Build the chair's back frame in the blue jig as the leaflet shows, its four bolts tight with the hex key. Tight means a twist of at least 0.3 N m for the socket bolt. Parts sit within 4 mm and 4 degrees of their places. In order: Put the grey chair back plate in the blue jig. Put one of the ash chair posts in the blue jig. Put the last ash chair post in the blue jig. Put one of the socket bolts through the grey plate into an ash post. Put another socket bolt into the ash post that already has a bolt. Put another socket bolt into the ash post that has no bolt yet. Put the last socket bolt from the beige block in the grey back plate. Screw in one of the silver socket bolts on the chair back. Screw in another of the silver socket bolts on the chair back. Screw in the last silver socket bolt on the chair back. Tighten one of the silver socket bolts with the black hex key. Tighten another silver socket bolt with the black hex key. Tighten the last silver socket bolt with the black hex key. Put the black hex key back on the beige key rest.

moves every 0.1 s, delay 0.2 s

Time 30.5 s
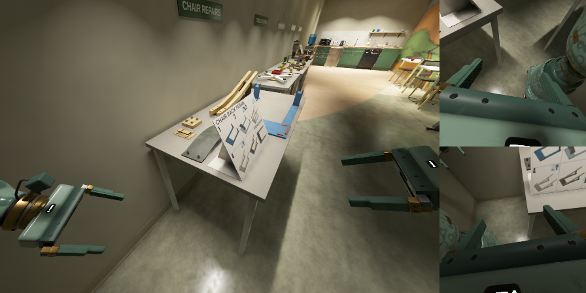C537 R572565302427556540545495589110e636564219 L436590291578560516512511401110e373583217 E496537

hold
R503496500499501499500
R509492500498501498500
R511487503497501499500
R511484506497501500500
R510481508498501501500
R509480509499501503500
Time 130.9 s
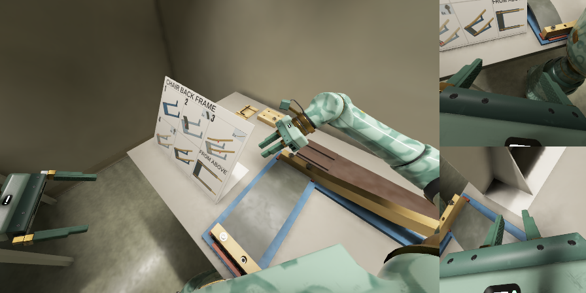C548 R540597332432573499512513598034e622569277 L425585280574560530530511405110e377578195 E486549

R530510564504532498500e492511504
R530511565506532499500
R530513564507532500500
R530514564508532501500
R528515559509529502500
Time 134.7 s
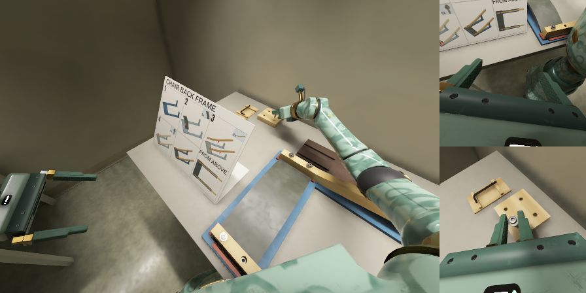C548 R570607397471561574592497539019e605582286 L425585280574560530530511405110e377578195 E486549

R477497464496487499500
R484499474497492500500
R492500486498496501500
hold
hold
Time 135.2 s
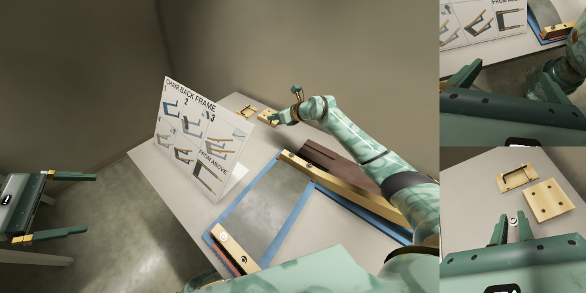C548 R559605381459566563583497556019e612580281 L425585280574560530530511405110e377578195 E486549

R500499500
B499500500
B491499497
B476499491
B461498486
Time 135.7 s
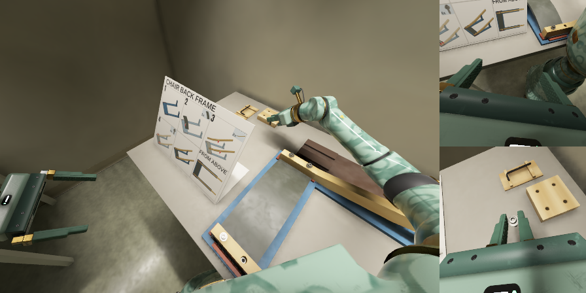C549 R559605380459566562582498557019e612580280 L425585279574560530530510405110e378578194 E486549

B452498484
R501498498501500500500 B451498484
B458498486
B473498490
hold
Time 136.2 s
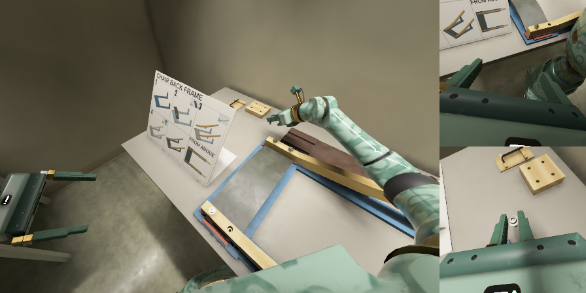C548 R559605381459566563582498557019e612580279 L425585280574560530530511405110e377578195 E486549

hold
hold
hold
hold
hold
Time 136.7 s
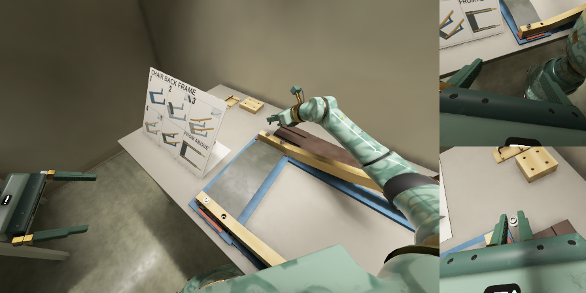C548 R559605381459566563582498557019e612580281 L425585280574560530530511405110e377578195 E486549

hold
hold
R500499499
hold
hold
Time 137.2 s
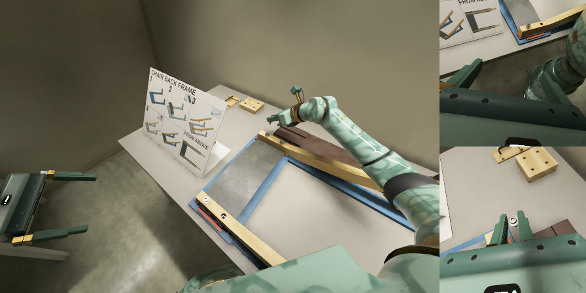C548 R559605381459566563582498557019e612580281 L425585280574560530530511405110e377578195 E486549

R500496500e502494500 L500496499e497491498
R500488499e504484500 L500489499e493476495
R500479499e504474500 L501481498e491464494
R501474499501500500500e504469500 L501475498501500500500e491459495
R500474499e503470500 L500474499e493461497
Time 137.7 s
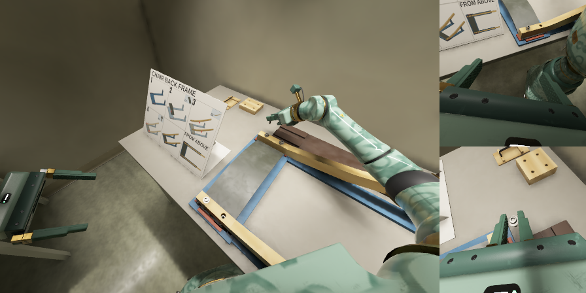C548 R559603382459566563582497557019e612577283 L425584281574560530530511405110e374573195 E486549

R500476499e501473499 L500476500e494465498
R500479500e499475499 L500479500e496468498
R500478500e499474499 L500478500e497468499
R500478499e499474500 L500478499e497467499
R500480499e499475500 L500480499500500500500e497468499
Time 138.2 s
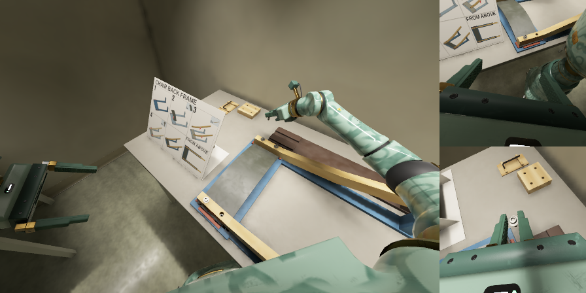C548 R557602387459565564582497557019e612575287 L423583286574560530530511405110e370567199 E486549

R500484500e499476500 L500483500e497469499
R500490500499500500500e498480500 L500489501e498473500
Re499489500 L500496500499500500500e498484500
R500500500 Le499494500
L500500500500500500500
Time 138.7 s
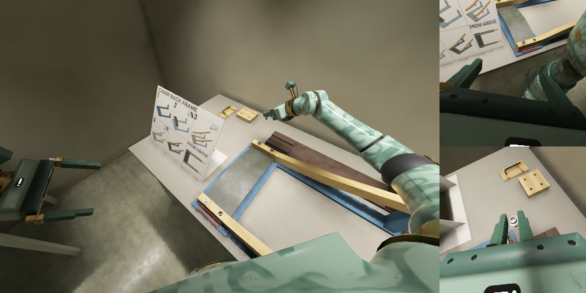C548 R557605390459566563582498557019e610573290 L423586289574560530530511405110e368561201 E486549

L500499500
R500498499
R498499494500499500500
R494503484500497499500
R490505474499495499500
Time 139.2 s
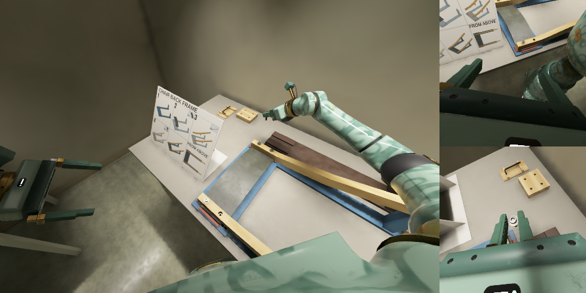C548 R556605389458566563582498557019e611573289 L423586289574560530530511405110e368560201 E486549

R487505470499494500500
R485505470499493500500
R484505470499493500500
R482504467498491500500
R476505457498488500500
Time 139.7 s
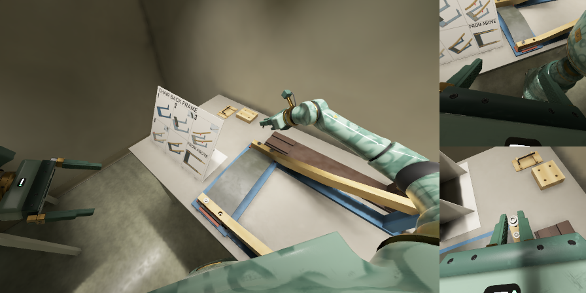C548 R549609373452567557575497566019e616573283 L423586289574560530530511405110e368560201 E486549

R472506449498485500500
R469506444499483500500
R469506444499482500500
R468507444499481501500
R468507443499480502500
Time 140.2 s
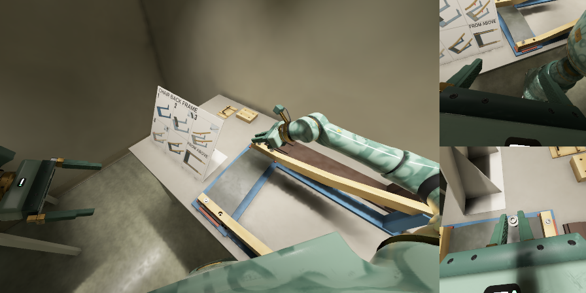C548 R533612346439568540553499584019e621571277 L423586289574560530530511405110e368560201 E486549

R468507443499480502500
R468507443499480503500
R468509442500479503500
R469511443500479504500
R469514443500479504500
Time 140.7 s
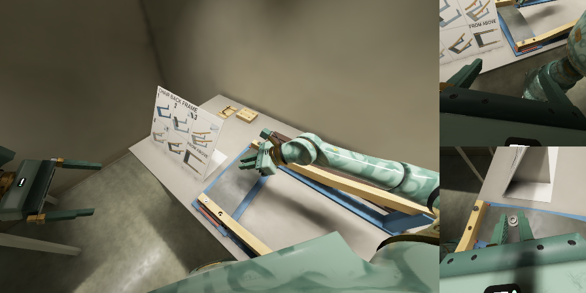C548 R518616319427566518524500597019e621574274 L423586289574560530530511405110e368560201 E486549

R470517445500480504500
R472521448501482504500
R477523457500485504500
R484522471500490502500
R492517484500495501500
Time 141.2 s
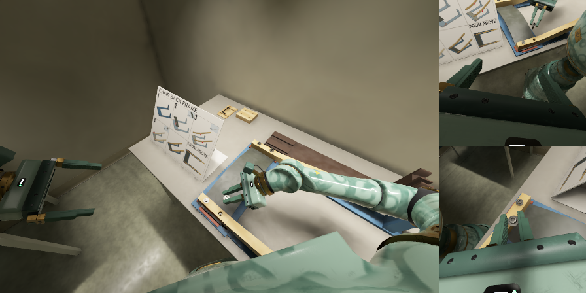C548 R503626292421560492490500600019e615585273 L423586289574560530530511405110e368560201 E486549

R498509494
hold
hold
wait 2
R499503500
R498506500501500501500
